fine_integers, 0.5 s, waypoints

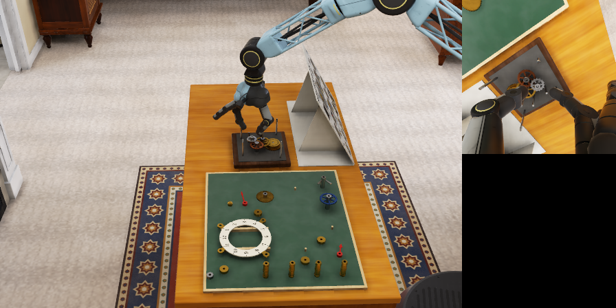R 874 -170 111, 3 2 -100, 94 -35 2, 40, tips 0 -33 175, 30 124 157, 0 30 178, -30 125 157. Camera 600 1388 1205, 17 -78 -61, -98 -21 -1
87408,-17004,11100,25827,17866,530,3995,0,-3308,17542,3034,12439,15699,0,3018,17796,-3034,12488,15687

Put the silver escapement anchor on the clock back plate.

87323,-16646,14705,25832,17873,523,4024,0,-3296,17529,3034,12463,15674,0,3001,17804,-3034,12399,15690
